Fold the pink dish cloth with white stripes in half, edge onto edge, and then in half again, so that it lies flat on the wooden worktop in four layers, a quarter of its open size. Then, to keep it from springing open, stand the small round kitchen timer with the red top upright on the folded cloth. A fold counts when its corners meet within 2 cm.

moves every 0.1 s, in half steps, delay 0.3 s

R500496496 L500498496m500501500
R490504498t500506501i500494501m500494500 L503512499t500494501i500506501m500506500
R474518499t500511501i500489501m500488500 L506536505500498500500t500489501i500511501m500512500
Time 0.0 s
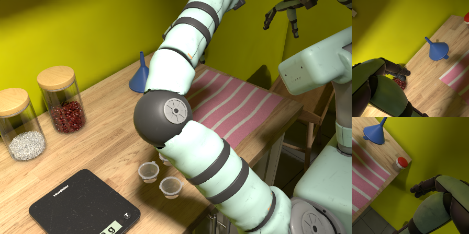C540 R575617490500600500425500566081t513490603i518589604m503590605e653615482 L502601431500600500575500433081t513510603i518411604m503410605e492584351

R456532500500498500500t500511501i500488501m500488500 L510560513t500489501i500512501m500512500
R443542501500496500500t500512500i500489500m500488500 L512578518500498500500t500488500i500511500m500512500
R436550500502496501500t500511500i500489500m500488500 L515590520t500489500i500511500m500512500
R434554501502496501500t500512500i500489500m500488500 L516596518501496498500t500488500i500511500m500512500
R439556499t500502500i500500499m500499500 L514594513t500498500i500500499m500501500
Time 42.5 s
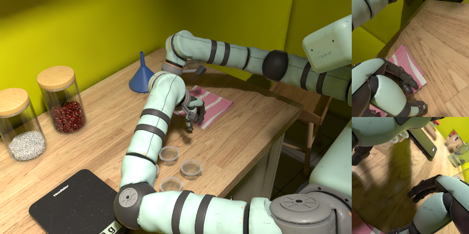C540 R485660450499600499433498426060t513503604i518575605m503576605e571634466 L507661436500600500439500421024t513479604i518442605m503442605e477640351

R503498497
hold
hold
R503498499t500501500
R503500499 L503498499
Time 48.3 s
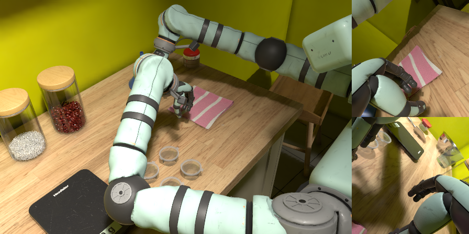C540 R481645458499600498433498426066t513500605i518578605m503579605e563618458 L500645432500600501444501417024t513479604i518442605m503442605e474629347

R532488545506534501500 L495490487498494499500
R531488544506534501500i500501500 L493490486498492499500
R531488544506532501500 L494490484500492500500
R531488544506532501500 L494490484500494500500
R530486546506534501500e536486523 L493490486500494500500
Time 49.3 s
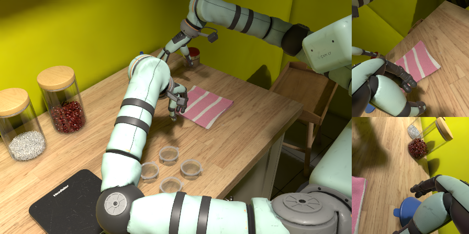C540 R496640483500599511403503477081t513490603i518589604m503589605e586619479 L496642425500600500455500411026t512480604i518441605m503441605e472626339

R519490550508534501500 L493490486500494500500
R517490551508534501500 L493490486500492500500
R515492550507532499500 L494490484500492500500
R512494551509532500500 L494490484500494500500
R510496552508534501500 L493490486498494499500
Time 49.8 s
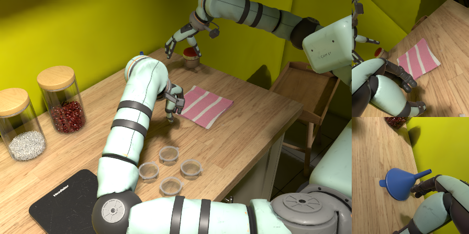C540 R502638495504599517400503507081t513490603i518589604m503589605e593616482 L494640422500600500459500409026t512480604i518441605m503441605e471624335

R509496554508534501500 L493490486497494501500
R510502561507526499500 L492490483499492502500
R511514564506518501500 L491488481500492500500
R514542552504510502500 L490486478500492500500
R514564537 L492486479500490500500
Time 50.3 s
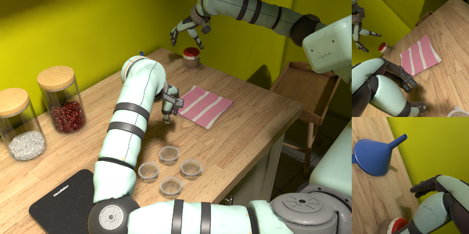C540 R505637512511597521409501541081t513490603i518589604m503589605e592613481 L491638418500600499466499406026t512480604i518441605m503441605e471622330

R514570524 L491486481500490500500
R512564516 L492488483500492500500
R510554511 L494490484500494500500
R509546509 L495492487500494500500
R510538507 L496492489
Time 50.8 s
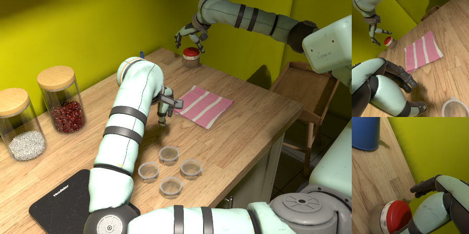C540 R508649525513597522413500549081t513490603i518589604m503589605e592620482 L488635412500600500475500403026t512480604i518441605m503441605e471620324

R510530507i500495502 L499494493500498500500
R509516504
Ri499495502 L503496499
hold
Ri499496501
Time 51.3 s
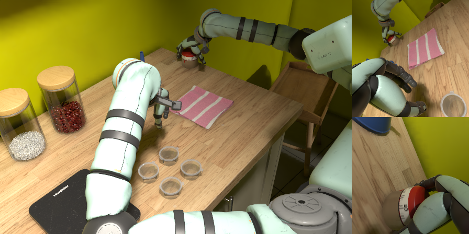C540 R509661528512597523413499549081t513490603i518592603m503590605e594626483 L486633409500600500479500402026t512480604i518441605m503441605e472618320

hold
Rt500504501i500499500m500495500
Rt500510501i500502499m500489500
Rt500512501m500487500
Rt500513500i500502500m500487500
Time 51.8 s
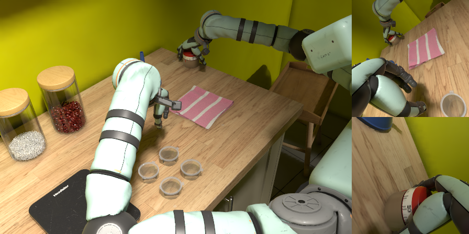C540 R509662528512597523413500549081t513490603i518587605m503590605e594626484 L486633409500600500479500402026t512480604i518441605m503441605e472618320

Rt500511500m500487500
Rt500511500m500499500
Rt500505500i500490502m501499500
Rt500511500i500486503m501497500
Rt500515499i500485502m501492499
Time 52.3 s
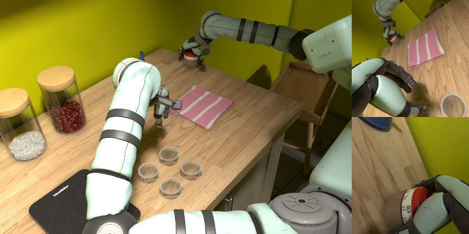C540 R510662529512597523413500549065t513504604i518590604m503574605e595626484 L486633409500600500479500402026t512480604i518441605m503441605e472618320

Rt501516499i500493501m500491499
Rt501517498m500490499
Ri500498500m500490499
Rt501517498
R502498496
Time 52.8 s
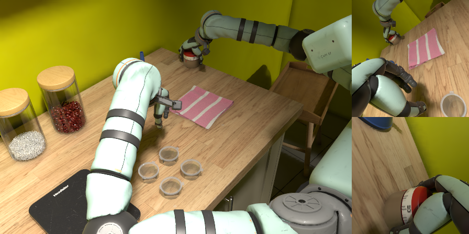C540 R510662529512597523413500549057t513507605i518577606m503575605e595626484 L486633409500600500479500402026t512480604i518441605m503441605e472618320

hold
hold
hold
R503498499
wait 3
R502476495
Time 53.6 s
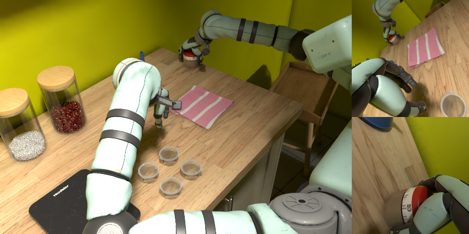C540 R510662528513597523413500549056t513508604i518578606m503575605e594626484 L486633409500600500479500402026t512480604i518441605m503441605e472618320

R502454486e495474498
R506436468
R508428447
R508444423
R508464403
R510482395498502499500
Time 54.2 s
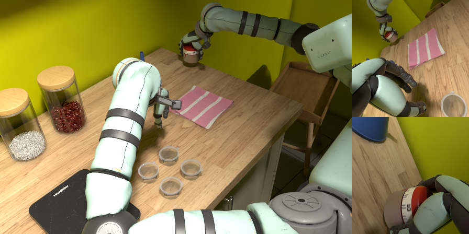C540 R510653524512597523413500549056t514508604i518578606m503575605e596622484 L486633409500600500479500402026t512480604i518441605m503441605e472618320

R510490393
R509494390
R510494389t499516498i499497500
R512494389
R511498391
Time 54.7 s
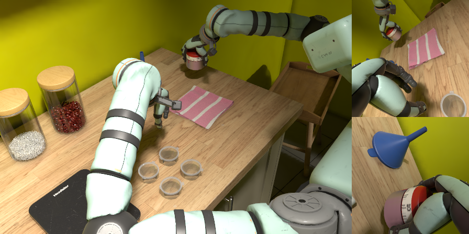C540 R512646497512597523413499550056t514508604i518578606m503575605e601616485 L486633409500600500479500402026t512480604i518441605m503441605e472618320

R509512397
R507530407
R506546433
R506554461
R504546482t498516498m501489499
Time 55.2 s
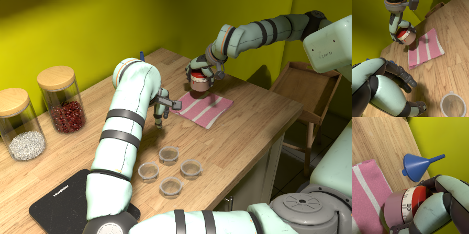C540 R515649469512597523413499550056t514508604i517578606m503575605e596612483 L486633409500600500479500402026t512480604i518441605m503441605e472618320

R503532493500500500500
R503516497
L503496499
hold
R503496499
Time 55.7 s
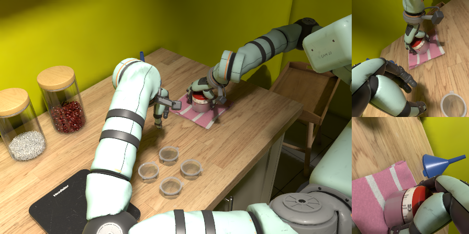C540 R515661461513597523413500550056t513508604i517578606m503575605e592616482 L486633409500600500479500402026t512480604i518441605m503441605e472618320

hold
hold
R500496500
hold
R500496500
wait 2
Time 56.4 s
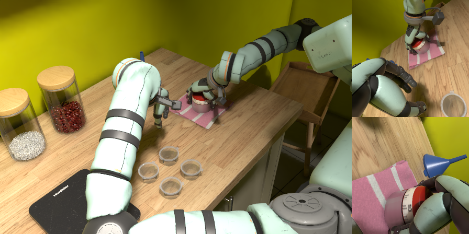C540 R515661461513597523413500550056t512508604i517578606m503575605e592617482 L486633409500600500479500402026t512480604i518441605m503441605e472618320

hold
Rt500508500i500498500m501494500
Rt500499500i500499500m500499500
Ri500501500m500501500
Rt500499500i500502500m500502500
Rt500499500i500503500m500502500
Rt500498500i500504500m500503500
Rt500488500i500509499m500508500
Rt500485499m500511500
